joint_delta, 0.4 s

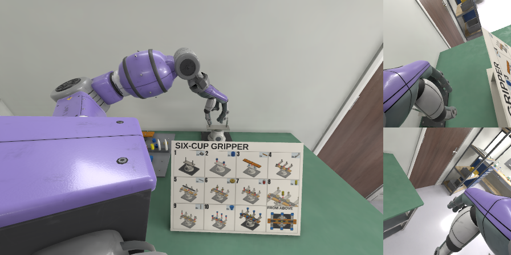R joints 25 133 37 110 119 -71 43, 422 -224 476, 0 0 -100, 100 0 0, 96, tips 15 -12 123, 21 106 124, 4 106 125, -13 107 122. L joints 102 104 -57 121 91 -69 19, 395 415 292, 1 0 -100, -100 2 -1, 29, tips 15 -25 124, 23 -69 125, 6 -69 125, -10 -40 66. Torso joints 433. Base. Head 63 32. Camera 126 80 518, 39 76 -52, 89 -45 0

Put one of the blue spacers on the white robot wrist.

R501501501499500499500500 L515632351453576630296501t500500500i500500500m500500500r500500501 B500500500 E499500
